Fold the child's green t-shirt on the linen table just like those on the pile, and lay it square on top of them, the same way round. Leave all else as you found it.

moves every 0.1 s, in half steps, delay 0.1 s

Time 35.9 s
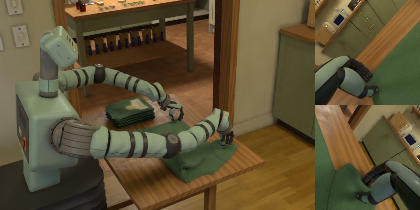C527 R561720587501600502559498581021t512522605i518556605m503556605e497671515 L510720645504600502411504454019t513477605i517445605m503446605e418659655

R495504492t501504500i500494500m500495500 Lt500494500i500504500m500505500
R492504493t500505500i500494500m500495500 L495502497t500495500i500504500m500505500
R492504493t500504500i500494500m500495500 L495502497t500494500i500504500m500505500
R495504492t500505500i500494500m500495500 L494504499t500494500i500504500m500505500
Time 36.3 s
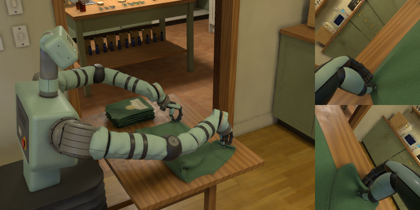C527 R560720586501600502559498581010t512527604i518550606m503550605e497672512 L509720644504600501411504454008t512471605i517450605m503452605e417659655

R497504493t501505500i500493499m500495500 Lt501493499i500504500m500505500
Rt501505500i500492499m500495500 Lt500493500i500505500m500505500
Rt501506500i500492498m500494500 L498502499t500496499i500505500m500506499
Rt501507499m500494499 Lt500497499i500506499m500503499
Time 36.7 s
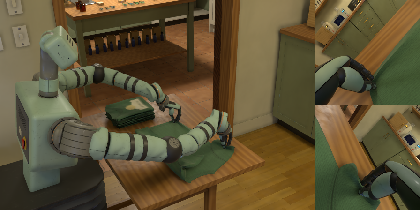C527 R560720586501600502559497581002t512530605i518545606m503545606e497673511 L509720644504600502411504454001t512468606i517453606m503456606e417659655

Rt501504499i499497499m500498499 Li500507498m500502498
R498506496t502520493i498488495m501493497 Li500507498
Rt504533484i496479489m501489494 L497504501t501488496m501504498
R498504496t506542475i496474484m501485491 Lt503474489i498514493m501509495
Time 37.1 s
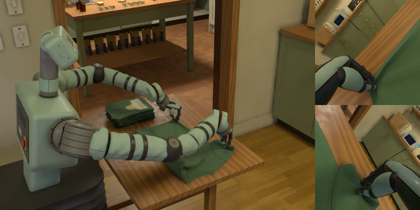C527 R560720586501600502559498581000t512531606i519541605m504542606e497673511 L509720644504600502411504454000t512469606i518457606m503457606e417659655

Ri495475485 Lt505462479i497522487m501514493
L498504499t505459475i496524485m501515491
Li494523486
Li496524486
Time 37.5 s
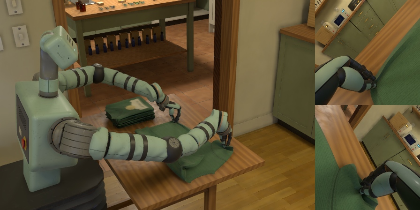C527 R559720586501600502559498581000t512532605i518542605m504542606e497673511 L509720644504600502411504454000t513467605i519457605m504458605e417659655

hold
Lm501514492
Li497525485
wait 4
R498496496500502500500 L497500501502500501500
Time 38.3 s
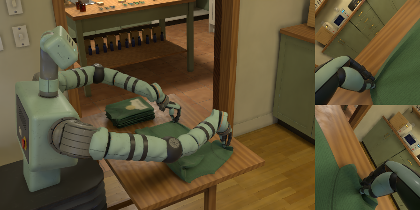C527 R559720586501600502559498581000t512532605i518542605m504542606e497673511 L509720644504600502411505455000t512467605i518457606m503459605e417659655

R496488495500504500500 L497496501503500499500
R493480496501506498500 L497492501
R491472495502506497500 L494488499501500498500
R490470494503506499500 L493484496
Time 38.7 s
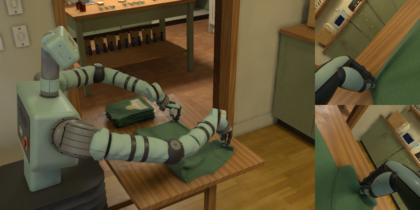C527 R559718585502600502562497579000t512532605i518542605m504542606e498673508 L509720644505600503411505455000t512467605i518457606m503459605e417658656

R485470493503506499500 L493484496501500498500
R485472491501506498500 L495486497502500497500
R485472491501508498500 L493486496
R485470491504508498500 L492484498502500497500
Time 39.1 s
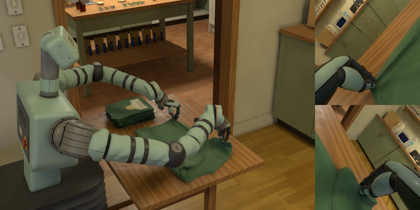C527 R557712584504600503566495575000t512532605i518542605m504542606e499673504 L508717643507600504411508455000t512467605i518457606m503459605e415657657

R482470491504508498500 L492484498502500497500
R477468488505512496500 L489484495502500497500
R472466485505514496500 L487484494503500495500
R466464482505514496500 L485484493502500492500
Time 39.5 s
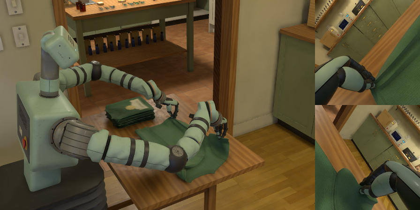C527 R552704582507599507572490568000t512532605i518542605m504542606e500673496 L506713643510599506411512455000t512467605i518457606m503459605e413656659

R464464478503514495500 L483482490502500492500
R460466478503514495500 L482482491504500493500
R455466478505514496500 L479484492504500493500
R456472476505514496500 L480488490504500493500
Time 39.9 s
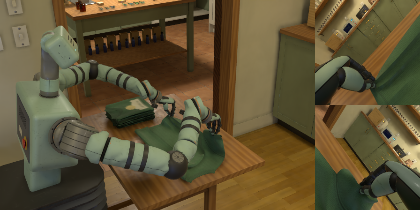C527 R545698578512599509578485561000t512532605i518542605m504542606e500674490 L503710642515599508412517455000t512467605i518457606m503459605e410656660

R456476476503514495500 L480488490504500493500
R456484476503514495500 L480492490502500492500
R457492479503514495500 L482496491504500493500
R459500480504514493500 L482500491505500491500
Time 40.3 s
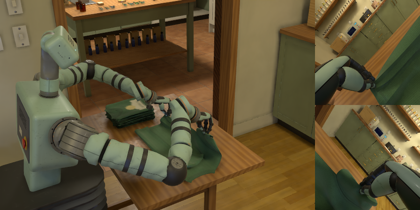C527 R534694572518598511584479550000t511532605i518541605m504542606e499676483 L499709639521597512413524456000t512466605i518457606m503459605e406656662

R460506481504512493500e492514486 L480502490505500491500
R460514481502512492500 L482502491505500491500
R461518479502512492500 L483506490502500492500
R463520480502512492500 L483508490502500492500e492510502
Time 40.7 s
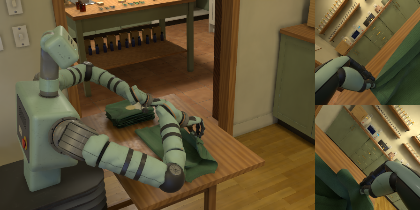C527 R526697568526596512587472541000t511533605i518541605m504542606e496680480 L495710638528595515415531457000t512466605i518457606m503459605e403659663

R465522484502512492500 L484506492505500491500
R469522486504510493500 L485506493505500491500
R473522486502510492500 L486508492504500493500
R475522487502508492500 L486508492504500493500
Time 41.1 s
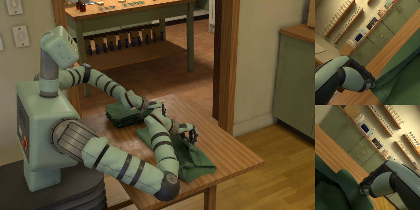C527 R520702564532594512588465533000t511533605i518541605m504542606e492687479 L492712636533593518417538458000t512466605i518457606m503459605e401662664

R477524488502508492500 L488508493502500492500
R480526490502508492500 L489510495501500494500
R482526491502506492500 L490510497503500495500
R484526492501506494500e489514495 L491510495503500495500
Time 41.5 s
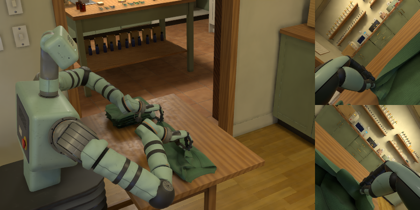C527 R516707563538592512587460528000t511533605i518541605m504542606e489692478 L491714635537591519419542459000t512466605i518457606m503459605e399665664

R485526493501506494500 L491508495503500495500
R487526494501506494500 L493508496503500495500
R489522495501504494500 L493508496503500495500
R493512496
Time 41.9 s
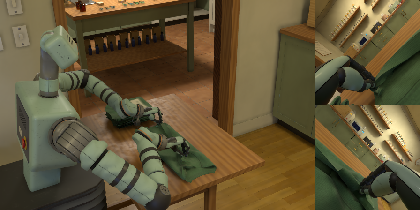C527 R513714561543589512586455524000t511533605i518541605m504542606e485697477 L489717635541588522421547460000t512466605i518457606m503459605e398668663

hold
hold
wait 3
R500498500
hold
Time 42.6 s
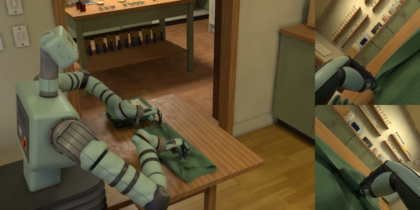C527 R513714561543589512586455524000t511533605i518541605m504542606e485697477 L489717635542588522421547460000t512466605i518457606m503459605e397669663

R500496500
hold
hold
R503498502500502500500 L500496500499500502500
R508496502
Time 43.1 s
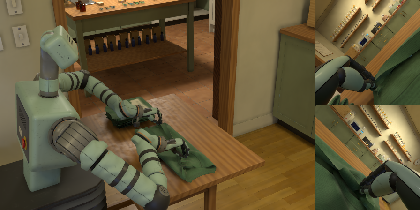C527 R514714562543589511586455523000t511533605i518541605m504542606e485697477 L489717635541589521421546460000t512466605i518457606m503459605e398668663

R511496505501500503500 L502498501499500502500
R512496507500500504500 L502496501498500503500
R510496506 L503496499
R509496505 L503496499499500502500
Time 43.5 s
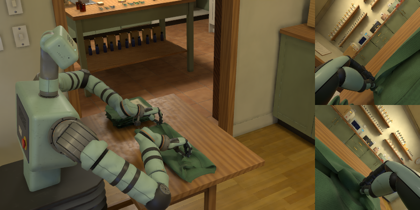C527 R517714563541590511587457523000t511533605i518541605m504542606e486696479 L490717635539590520420544459000t512466605i518457606m503459605e398668663

L500496500
R500496500502500501500
hold
R499498497500500500500
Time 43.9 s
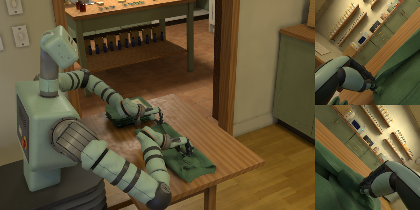C527 R517714564541590511588457523000t511533605i518541605m504542606e487696479 L490717635539590520420544459000t512466605i518457606m503459605e398667663

Rt507539476 Lt506462477i497524486
R498498499499500502500t505528486i498485492m500494495e507494504 L498496499498500503500t504473486i498515492m501505496
R497496498499500506500t502503497i499505500m499510500 L497496498497500505500t501497497i499497499m501490500
R495496497498500508500t501485499i500519500m499521500 L495498497496500507500t500515499i499484500m500481500
R495496497498500508500t502480500i500520500m500518500 L495496497496500507500t500519500i499482500m501482500
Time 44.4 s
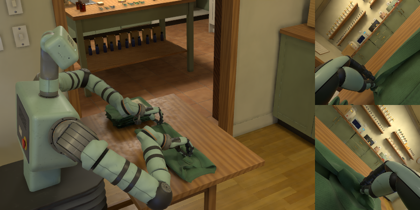C527 R517714563538592511589460523000t511533604i518545606m503547605e487695479 L490717635537591519419541459000t513466604i518454605m503454605e399666663

R495496497498500508500t501480500i500519499m500514499 L497496498496500507500t500519500i500484499m501486500e509484501
R495496497497500510500t500491500i500509499m500505499 L497496498495500509500t500509500i500493499m500494500
R492498498497500510500i500502500m500502500 L495496497494500510500t500502500i500499500m500498500
R492496498497500510500 L495494497495500511500
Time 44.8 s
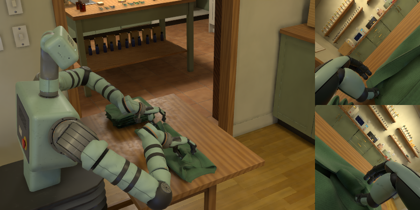C527 R516714563533594509591466524037t513514604i518564605m503564605e487695480 L489717634532594516417535457033t513483604i518438605m504438605e399664664

R495496497498500511500t500501500 L497494498497500510500
R495496497498500508500 L497496498495500509500
R495496497498500508500 L495496497495500509500
R495496497498500508500 L495496497495500509500
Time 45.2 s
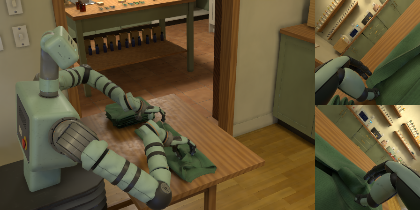C527 R515714562526596507593473525036t513515604i518564605m503564605e487696481 L488717634525596512414527456033t513483604i518438605m504438605e400662664

R497496498498500508500 L497498498496500507500
R497498498499500506500 L497498498497500505500
hold
hold
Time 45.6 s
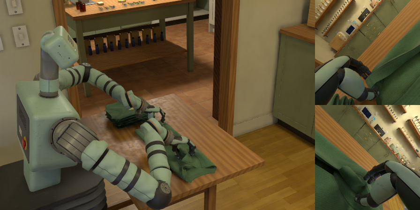C527 R514714562520598505594479525036t513515604i518564605m503564605e487696481 L487717634519598509413521456033t513483604i518438605m504438605e401660664

hold
R506494506498498511500 L501494498498500508500
R512494514495496520500e517480522 L502494497493500515500
R514496515494496522500 L502494497491500518500
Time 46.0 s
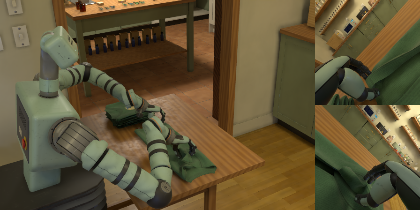C527 R515714563515599504595485526036t513515604i518564605m503564605e487696482 L488716633515599507412517455032t513483604i518439605m504438605e401659664

R513496513494498522500 L501494498491500518500
R509494508495498523500 L501494498492500516500
R504496505495498523500 L498496499492500516500
R501498503495498520500 L497496498493500515500
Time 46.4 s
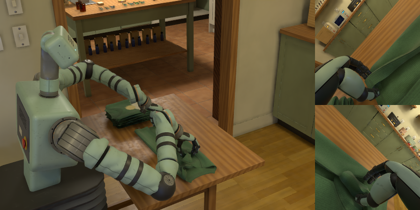C527 R517714566495600499596505529036t513515604i518564605m503564605e491691488 L488716633500600500411500455032t513483604i518439605m504438605e405655663

R499502502493498519500 L495496497494500513500
R497502501494500517500 L491498495494500513500
R496504500496500519500 L490498494494500513500
R497502498496500514500 L491498492494500510500
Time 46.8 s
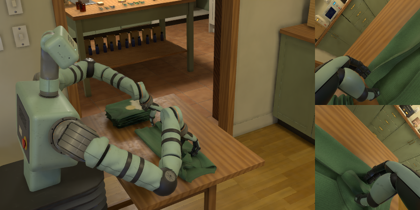C527 R517715566482598495594518529036t513515604i518564605m503564605e492690490 L486717632491600496411491455032t513483604i518439605m504438605e406654662

R495498497498500508500 L491498492496500507500
R489496495500500504500 L488498493498500503500
R485496491499500502500 L487496494499500502500
R481496489 L487498494499500502500
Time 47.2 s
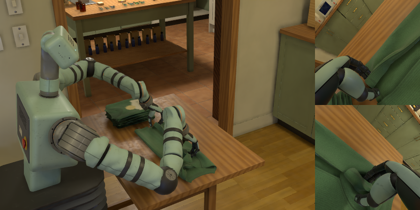C527 R515716565476597493593525529036t513515604i518564605m503564605e492689490 L484717631487599493412485455032t513483604i518438605m504438605e406653662

R479496488 L488498493501500503500
R478496487499500502500 L488498493501500503500
R476496486 L488498493499500502500
R476494486 L487498494
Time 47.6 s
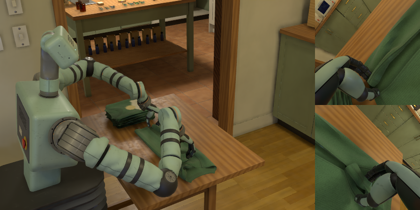C527 R511715563476597492592525529036t513515604i518564605m503564605e492690488 L482717630485599493412484455032t513483604i518438605m504438605e406653663

R478494487 L487498494499500502500
R477494488 L487498494
R478496487 L490496494
R479496485499498502500 L490496494
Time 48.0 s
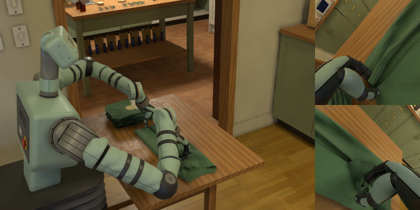C527 R506715560476597492592525529036t513515604i518564605m503564605e492689485 L479717629484598493412483455032t513483604i518438605m504438605e405653663

R478496487 L490496494
R478496487 L491498495
R479496485500498500500 L491498495
R477496484e496506488 L491496495
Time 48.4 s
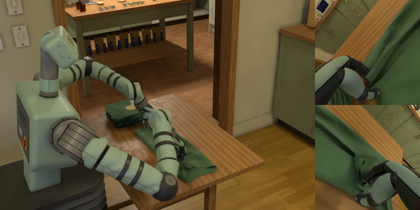C527 R501715557476597492592526530036t513515604i518564605m503564605e492689481 L477717628484599493412483455032t513483604i518438605m504438605e404652664

R479496485 L490496494
R479494488500498500500 L490496494
R481494489 L489496495
R484494488500496500500 L489494495
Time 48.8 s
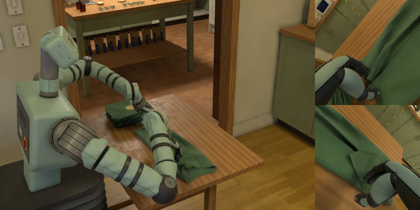C527 R497714554476597492592525531036t513515604i518564605m503564605e492689480 L476717627484599493412483455032t513483604i518438605m504438605e404652664

R483490490501496498500 L488490493
R485484491502496497500 L486482492501500498500
R487478490502496497500 L485474491502500497500
R488474493500494496500 L484468492502500497500
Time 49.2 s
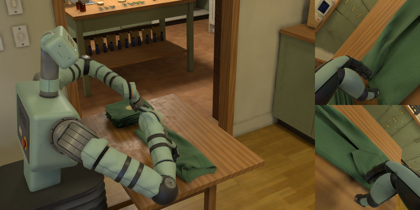C527 R494712552478597492591523534036t513515604i518564605m503564605e492688477 L473714625485599493412484455032t513483604i518438605m504438605e402651665

R490472494500494496500 L485468493
R493480496 L491480495501500498500
Re496506502
L498496499
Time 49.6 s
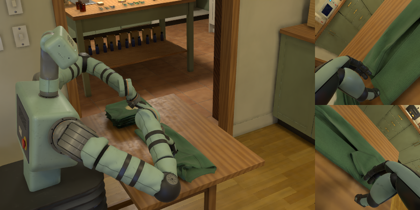C527 R493708551481598492591521537036t513515604i518564605m503564605e494684476 L471710624487599494412486455032t513483604i518438605m504438605e401648665

hold
R499498497 L498498499
R508500486500502500500 L501500498499500502500
R514502476499502502500 L504502500
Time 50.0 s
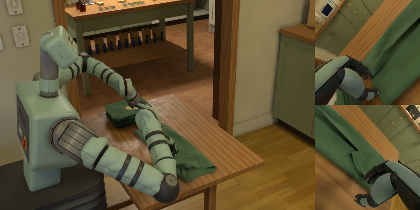C527 R493708551480598492591521537036t513515604i518564605m503564605e493685476 L471710624487599494412486455032t513483604i518438605m504438605e401648665

R517502473499502502500 L507504500499500502500
R517504473499504502500 L505504499498500503500
R514504476501504503500 L505504499
R513504478499504502500 L505506499497500501500
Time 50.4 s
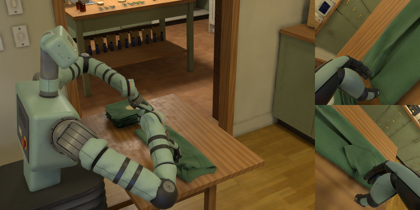C527 R497710545478597492591523534036t513515604i518564605m503564605e491686470 L473711624485599493412483455032t513483604i518438605m504438605e402648665

R511506481498504503500 L504508500
R511506486e491512492 L503506502499498502500
R510506487499502502500e490514494 L502508501e509500496
R511506490 L503508499499500502500
